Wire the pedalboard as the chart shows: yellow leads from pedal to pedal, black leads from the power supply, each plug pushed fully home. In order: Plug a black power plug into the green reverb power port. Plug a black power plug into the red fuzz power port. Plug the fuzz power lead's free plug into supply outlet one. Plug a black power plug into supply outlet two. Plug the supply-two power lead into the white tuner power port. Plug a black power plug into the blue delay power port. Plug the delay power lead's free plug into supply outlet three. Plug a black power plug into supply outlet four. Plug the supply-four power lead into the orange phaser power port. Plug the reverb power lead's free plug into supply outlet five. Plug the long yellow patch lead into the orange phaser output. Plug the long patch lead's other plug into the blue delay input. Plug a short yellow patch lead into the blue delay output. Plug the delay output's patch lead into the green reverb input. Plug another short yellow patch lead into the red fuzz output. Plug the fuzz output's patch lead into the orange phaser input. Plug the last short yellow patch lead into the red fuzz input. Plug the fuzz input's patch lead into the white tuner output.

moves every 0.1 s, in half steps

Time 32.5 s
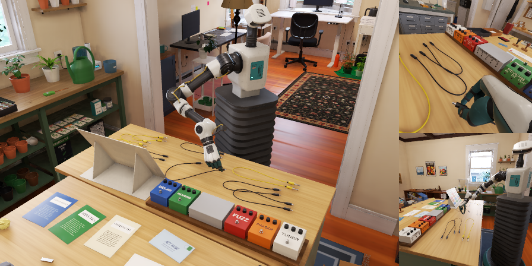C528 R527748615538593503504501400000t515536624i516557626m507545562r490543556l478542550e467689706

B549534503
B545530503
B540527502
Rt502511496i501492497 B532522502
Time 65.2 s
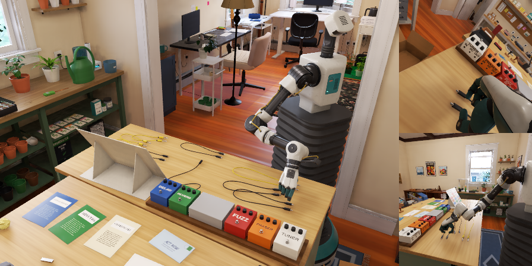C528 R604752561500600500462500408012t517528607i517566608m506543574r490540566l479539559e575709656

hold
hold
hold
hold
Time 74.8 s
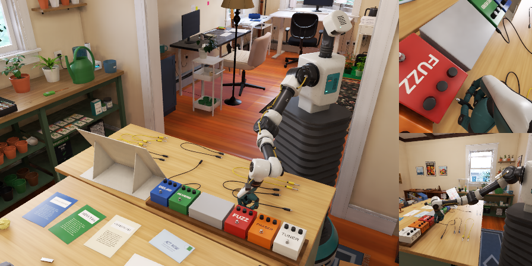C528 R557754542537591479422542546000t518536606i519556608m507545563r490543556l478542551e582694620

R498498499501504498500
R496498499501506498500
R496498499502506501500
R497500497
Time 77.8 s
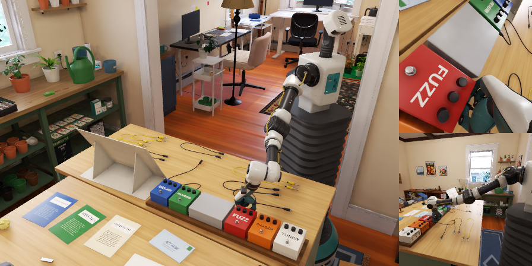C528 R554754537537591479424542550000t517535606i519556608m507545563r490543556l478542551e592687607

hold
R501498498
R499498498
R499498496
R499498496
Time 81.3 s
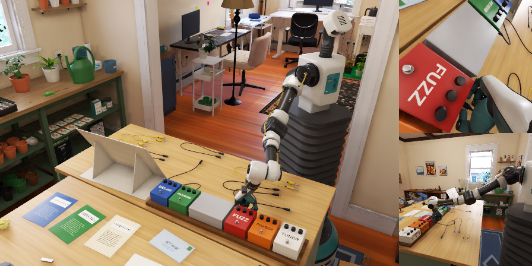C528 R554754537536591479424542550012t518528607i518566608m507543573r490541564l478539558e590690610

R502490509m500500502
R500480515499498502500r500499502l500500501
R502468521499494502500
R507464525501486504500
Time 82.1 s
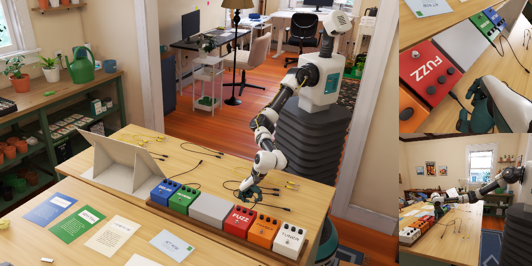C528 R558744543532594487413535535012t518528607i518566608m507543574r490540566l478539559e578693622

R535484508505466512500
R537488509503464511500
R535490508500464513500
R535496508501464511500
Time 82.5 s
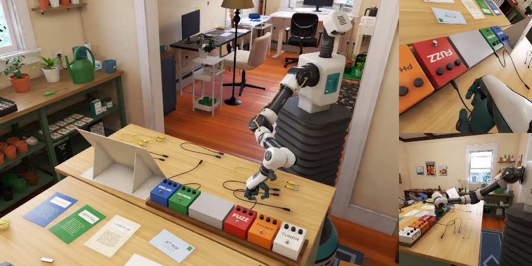C528 R566742545525597496404525510012t518528607i518566608m507543574r490540566l478539559e577695626

R535502508500466508500
R536508507498464508500
R536512507496464507500
R536512507496464507500
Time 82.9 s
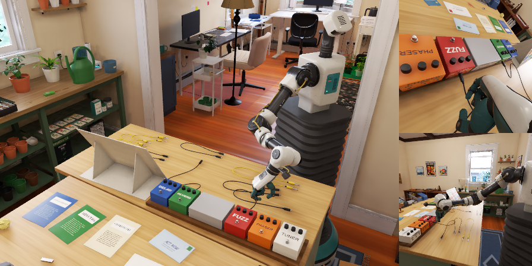C528 R571743546521598500403521489012t518528607i518566608m507543574r490540566l478539559e576698630

R535512508496464505500
R536512507496464505500
R534512506496464507500
R534514504496464507500
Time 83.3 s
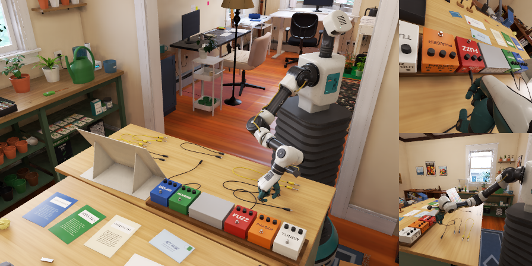C528 R578745548515599502409515462012t518528607i518566608m507543574r490540566l478539559e575701635

R536514507496464507500
R536514505494464505500
R536512507494464505500
R536512507496464505500
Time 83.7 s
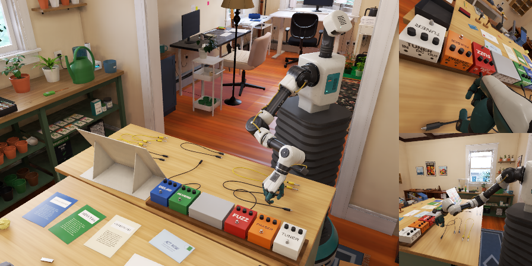C528 R585747549511599503420510440012t518528607i518566608m507543574r490540566l478539559e575703640

R538514507496464507500
R536514507496464507500
R536514505496464507500
R536514507496462505500
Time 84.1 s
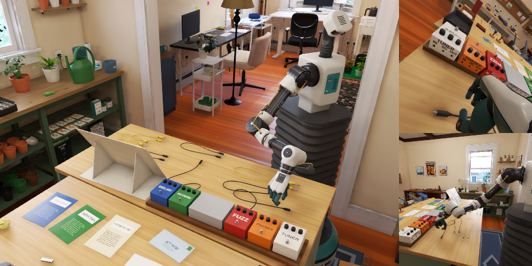C528 R590750550506600502435506425012t518528607i518566608m507543574r490540566l478539559e576706644

R536514507496462505500
R534512506496466505500
R530512505496470505500
R526508504496476505500
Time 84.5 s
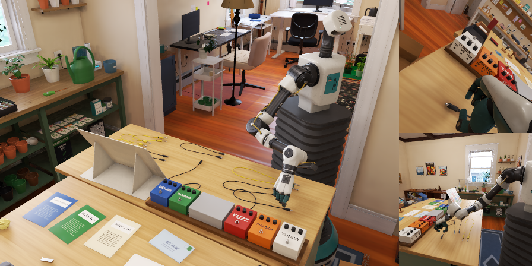C528 R597752551501600501456501410012t518528607i518566608m507543574r490540566l478539559e577709648

R518506503497484503500
R512504502498490501500
R504504501500496500500
hold
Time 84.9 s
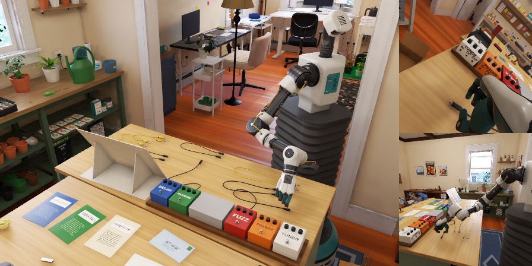C528 R599753551500600500462500408012t518528607i518566608m507543574r490540566l478539559e577709649

hold
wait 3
R502502499
hold
hold
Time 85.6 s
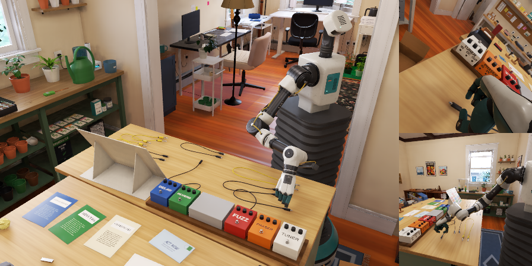C528 R599753551500600500462500408012t518528607i518566608m507543574r490540566l478539559e578709649

hold
R502504501t500501500i500499500
R502508501
R502514501
R502518501
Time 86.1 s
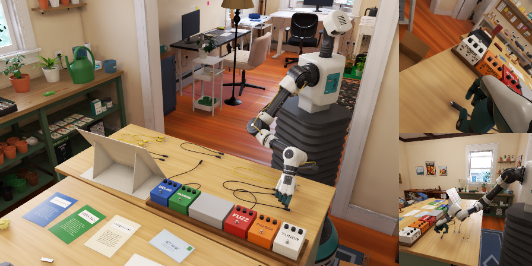C528 R599753551500600500462500408011t518529607i518565608m507543574r490540566l478539559e578710649

R502522501
R502526501
R502528501499500502500
R502526501
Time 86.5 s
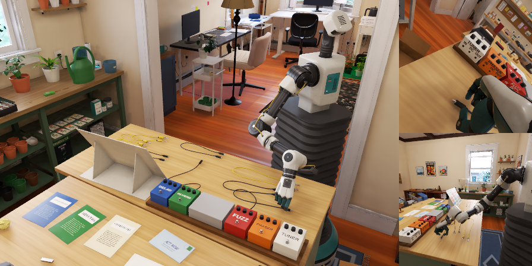C528 R598758551500600500462500408010t518529607i518565608m507543574r490540566l478539559e581712650

R502524501
R502520501
R502516501
R502512501
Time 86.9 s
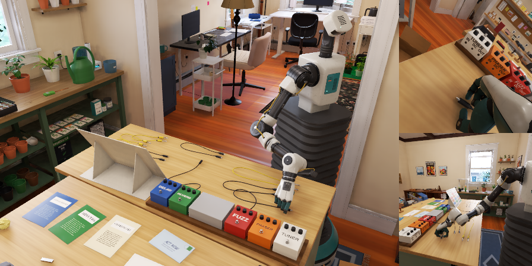C528 R599762551500600500462500408010t518529607i518565608m507543574r490540566l478539559e583714651

hold
hold
hold
Rt500504500i501494500
hold
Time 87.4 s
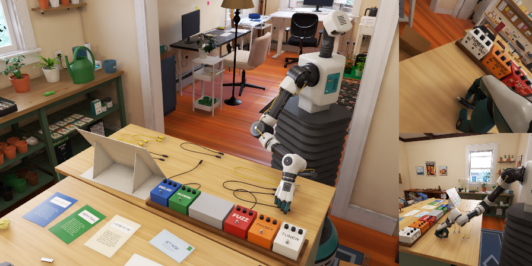C528 R599763551500600500462500408010t518529607i518565608m507543574r490540566l478539559e584714651

Ri501494500
Rt500503499i501494499
Ri501494500
Rt500498500i500497500
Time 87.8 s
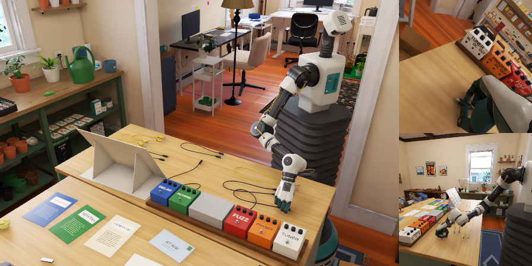C528 R598763551500600500462500408002t518533607i519557608m507543574r490540566l478539559e584714651

Rt500500499i500499499m500500499r500500499
Rt500503498i500498497m500500497r500500497l501500497
hold
Rt500504498i500496498m500500497r500500497
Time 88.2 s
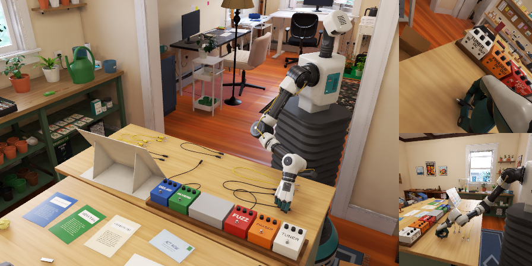C528 R598763551500600500462500408001t518534606i519556607m507543572r490540564l479539557e584714651

Rt500503499m500500497r500500497l500500498
Rm500500497r500500497l500500498
Rm500500497r500500497l500500498
Ri501495498m500500497r500501497l500501498
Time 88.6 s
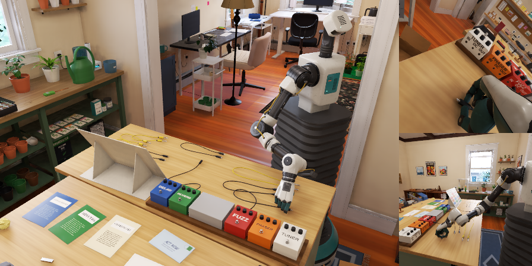C528 R598763551500600500462500408001t518534606i519556608m507544568r490540561l479539555e584714651

R502498501t500505497i501493496m500500497l500501498
R502494501t501506497m500500497r500501498l500501498
R502488501t501507497i502492496m500500497r500501498l500501498
R502484501m500501498
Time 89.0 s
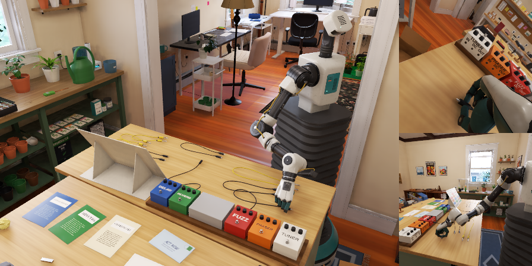C528 R598761551500600500462500408000t518534606i519556608m507544565r490541558l478541552e583714651

R502482501
R501482502m500501499r499501499l500501499
R502480501
R502480501
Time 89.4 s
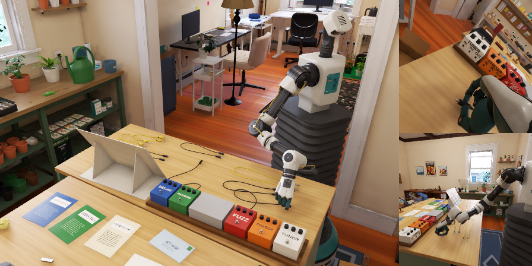C528 R598758551500600500462500408001t518534606i520555608m507545563r490542556l478542551e580712651

R502480501
R502478501
R502480501
R502482501
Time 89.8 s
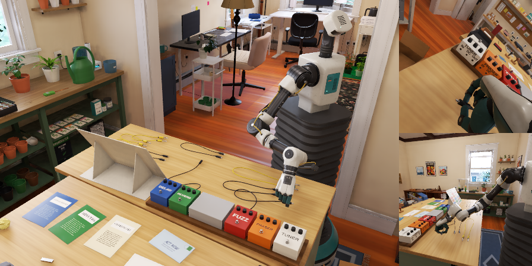C528 R598753551500600500462500408001t518534606i520555608m507545563r490542556l478542551e578710650

R502488501
R502490499
hold
hold
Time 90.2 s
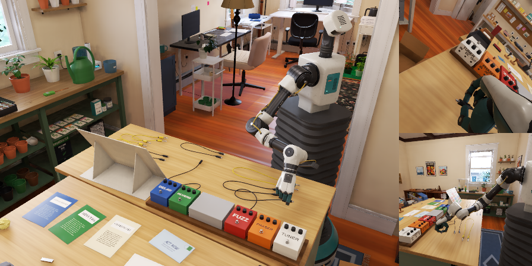C528 R598751551500600500462500408001t518534606i520555608m507545563r490542556l478542551e577709649

hold
hold
B495496500
B487491499
B479485499
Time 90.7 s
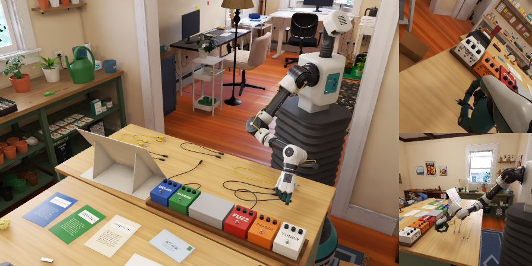C528 R597751552499600500462500408001t518534606i520555608m507545563r490542556l478542551e574709650

B473480498
B470478498
R499500502 B471479498
B477484499
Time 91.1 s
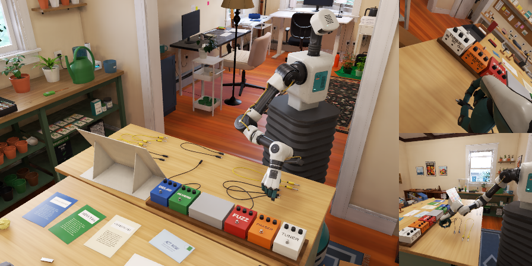C528 R582751560500600500461500408001t518534606i520555608m507545563r490542556l478542551e562708657

B485489499
hold
hold
hold
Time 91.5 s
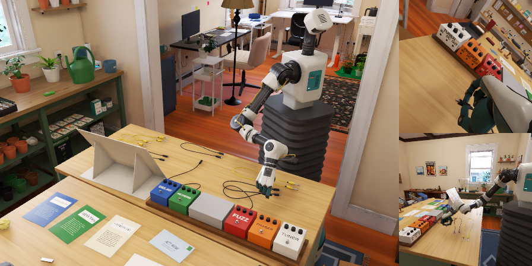C528 R579751562500600500461500408001t518534606i520555608m507545563r490542556l478542551e559709660

hold
hold
hold
hold
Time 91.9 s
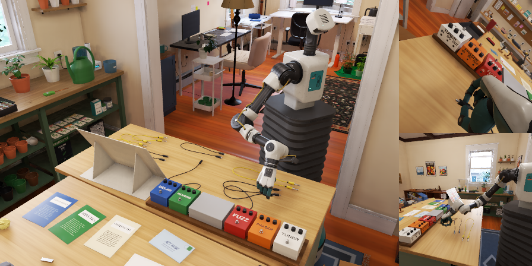C528 R579751562500600500461500408001t518534606i520555608m507545563r490542556l478542551e558708660

hold
hold
hold
hold
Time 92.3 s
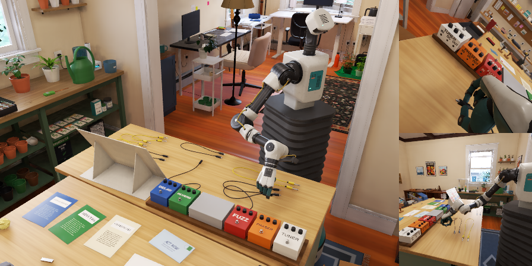C528 R579751562500600500461500408001t518534606i520555608m507545563r490542556l478542551e558709660

R500500500500504500500t502507497i500492495r500501499
R496500501501508498500i500491495
R491498502502514499500
R487496500502520499500i502492495
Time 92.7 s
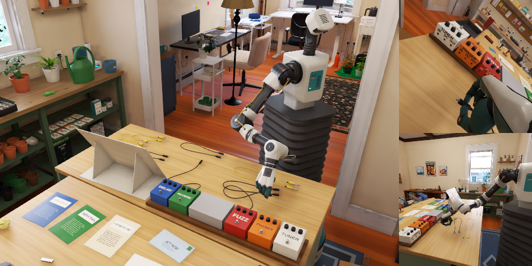C528 R578751562500600500458500409001t519534606i519555608m507545563r490543556l478542551e558708659

R484492499503528497500
R481492501504532495500
R479490500506532495500
R477492501506532495500
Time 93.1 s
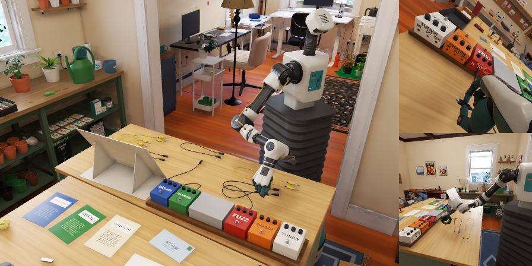C528 R574749562504600503440504420001t519534606i520555608m507545563r490543556l478542551e558708656

R477492501505534497500
R479492502505534497500
R480492502505534497500
R479492502506532495500
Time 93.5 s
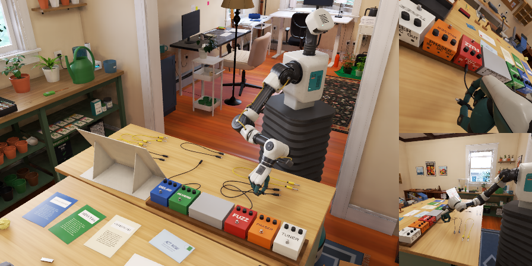C528 R569747562507600505423509437001t519534606i520555608m507545563r490543556l478542551e559707653

R477492501506532495500
R477490499506532495500
R477492501505534497500
R479492502503534497500
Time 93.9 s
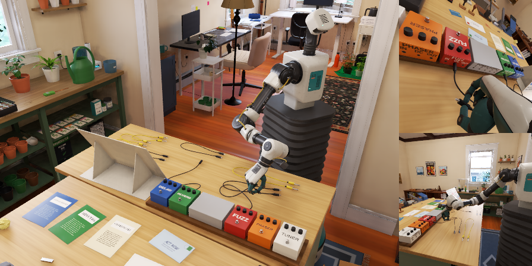C528 R565745562511599506413513453001t519534606i520555608m507545563r490543556l478542551e559705649

R477494501504534495500
R477494501504532495500
R474496503504532493500
R474500503504532493500
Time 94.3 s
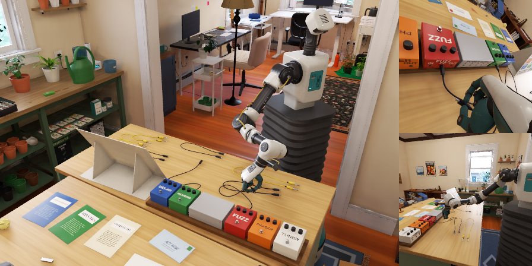C528 R560744562517598505404518477001t519534606i520555608m507545563r490543556l478542551e558702645

R470502501503532490500
R470504501501532490500
R470506503501532490500
R472508504501532490500
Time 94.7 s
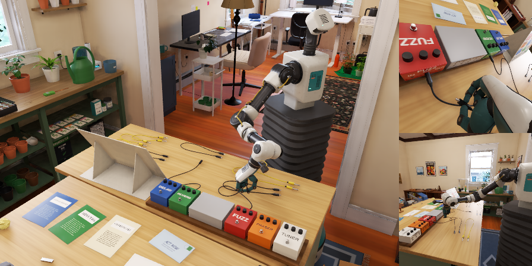C528 R554745563524597502403525499001t519534606i520555608m507545563r490543556l478542551e555698643

R472508502501532490500
R472508502499532489500
R475512501499532489500
R475514499499530489500
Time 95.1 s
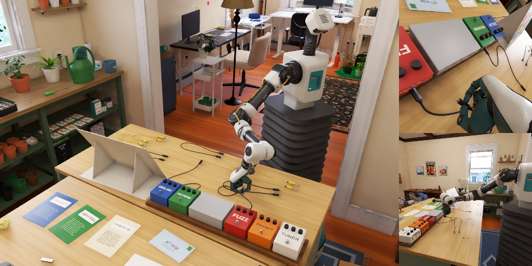C528 R549746562531595496407532519001t519534606i520555608m507545563r490543556l478542551e552694642

R479518494499530489500
R481520488498532491500
R482526478498534491500
R481526471498532493500
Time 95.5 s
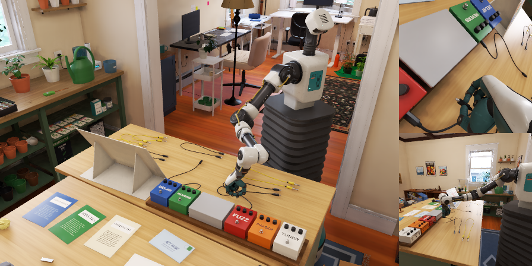C528 R545750559536592488416538539001t519534606i520555608m507545563r490543556l478542551e556694638

R483522468497528495500
R484516470497526497500
R488510478499520498500
R491506487498512499500
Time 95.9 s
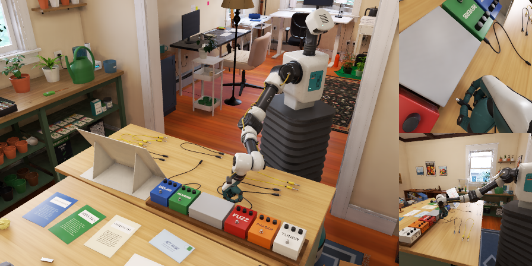C528 R541753553537591480426542552001t519534606i520555608m507545563r490543556l478542551e565694629

hold
hold
R501500502500500500500
hold
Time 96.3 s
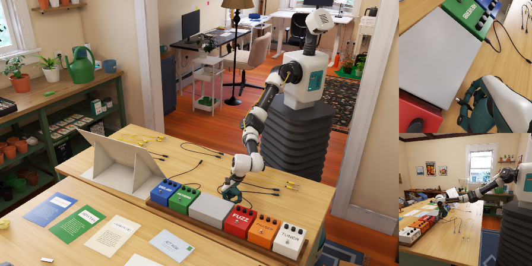C528 R540754552536591479427542554001t519534606i520555608m507545563r490543556l478542551e566694627

hold
hold
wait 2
R501498504
R500498506
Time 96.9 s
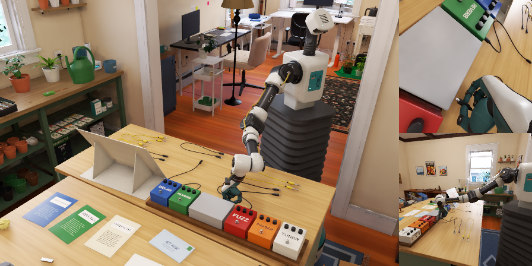C528 R540754552537591479427542554001t519534606i520555608m507545563r490543556l478542551e566694627

hold
hold
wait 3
R502500501498496501500
R501500498495490503500
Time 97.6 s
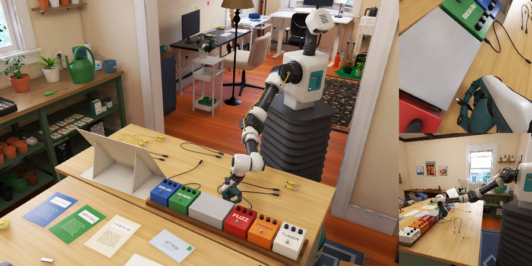C528 R540754552537591479427542554001t519534606i520555608m507545563r490543556l478542551e565694628

R499500496494486505500
R497498495494486505500
R497498495
R497500495
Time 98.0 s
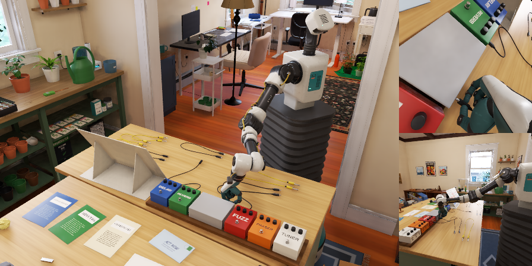C528 R540753551536591479421542545001t519534606i520555608m507545563r490543556l478542551e564695629

R497502495
hold
R499500498
R499500498
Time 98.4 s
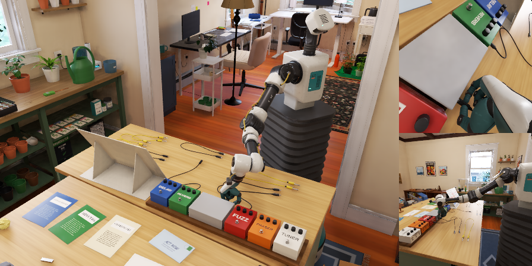C528 R539754550536591479421542545001t519534606i520555608m507545563r490543556l478542551e566694627

R499500498
R499500498t500507497i501491494
hold
hold
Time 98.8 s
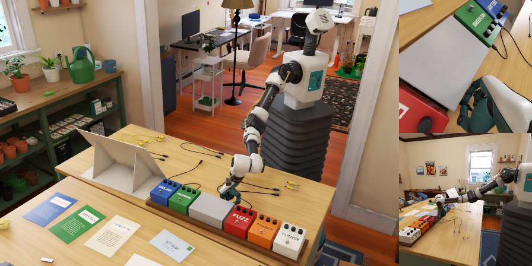C528 R538754549536591479421542545001t519534606i520555608m507545563r490543556l478542551e568693626

hold
R500502500
R499502498
R497500497
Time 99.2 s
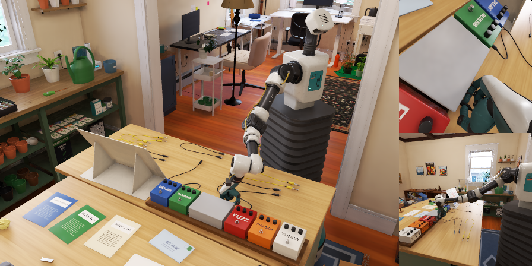C528 R538754549536591479421542545001t519534606i520555608m507545563r490543556l478542551e568693625

R497500497
R495500496
R497502495
R497500495
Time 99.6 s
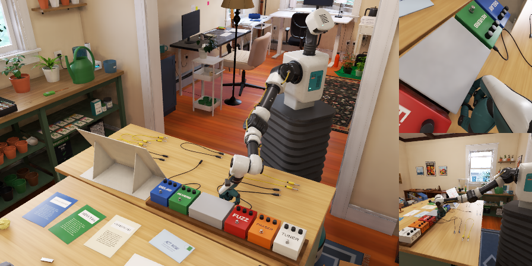C528 R537754548536591479421542545001t517534606i520555608m507545563r490543556l478542551e570692623

R498500493
R496498493
R496498493
hold
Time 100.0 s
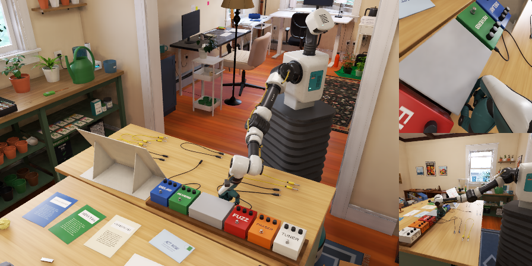C528 R537754547536591479421542545000t517534606i520555608m507545563r490543556l478542551e571691621

hold
hold
R500500500t503505499i501493496
R502500501t502503499i500494497
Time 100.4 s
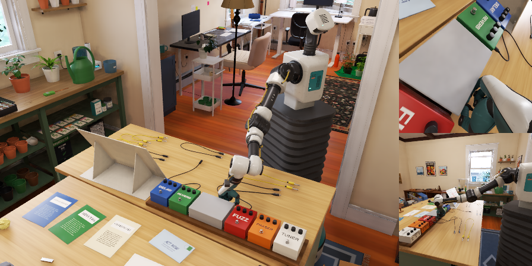C528 R537754547536591479421542545001t517534606i520555608m507545563r490543556l478542551e571691621

R501500502i500495497
R503500503t502503499i500496498m500500501r500500501l501499501
R503500505t502502499i501497498m500500502r500500502l501499502
R504500507i500497498m500499503r500499503
